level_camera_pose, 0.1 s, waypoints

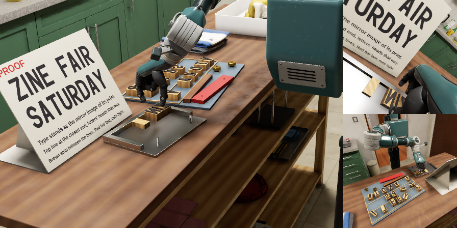R -79 601 1418, 0 100 -1, -83 0 56, 30, tips 15 15 125, 15 78 125, 7 43 74, -10 40 66, -21 39 60. Base. Camera 664, -2 41 91, 100 5 0
R480650605500600499417500556030t500500500i500500500m500500500r500500500l500500500 B500500500

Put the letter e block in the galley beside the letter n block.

R480647610500600500417500556031m500501499
